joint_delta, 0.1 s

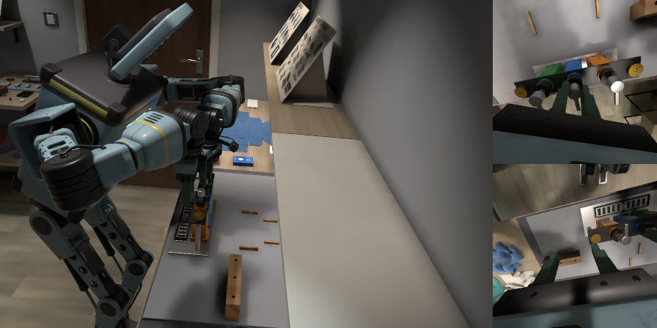R joints 133 53 -92 122 -73 95 -121, 402 -223 260, 0 0 -100, -19 98 0, 60. L joints 121 9 -89 103 97 -90 -100, 394 -33 199, 0 0 -100, -25 -97 0, 23. Torso joints 429. Base. Camera 692 -1065 831, -15 87 -47, 97 21 8

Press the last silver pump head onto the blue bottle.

L500500501500501499495514 B500500500
